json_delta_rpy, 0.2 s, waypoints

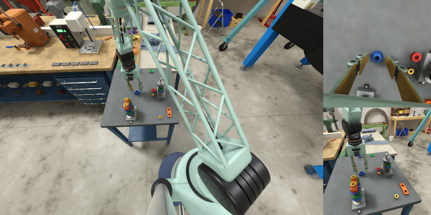R 690 401 50, 0 0 -100, 0 -100 0, 66. Camera 48 207 793, 51 -3 -86, -5 -100 0

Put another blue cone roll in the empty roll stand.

{"arm": {"position": {"x": -0.7, "y": -0.4, "z": -14.8}, "rotation": {"roll": 0.0, "pitch": -0.2, "yaw": 0.0}}}
